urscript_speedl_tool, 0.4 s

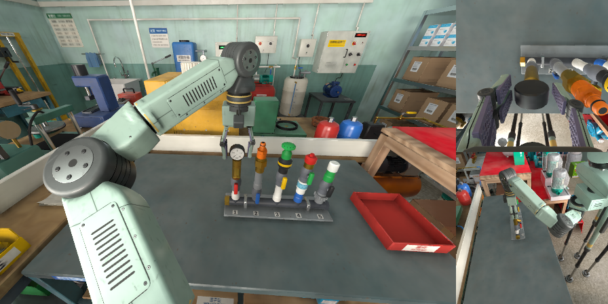R 29 271 427, 0 100 0, 100 0 -6, 62. Base. Camera 516, 0 54 84, 100 0 0

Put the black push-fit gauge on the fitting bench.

speedl(in_tool([0.001, 0.000, 0.018, 0.00, 0.00, 0.00]), a=5)
rq_move(124)
set_base([0.000, 0.000, 0.000])
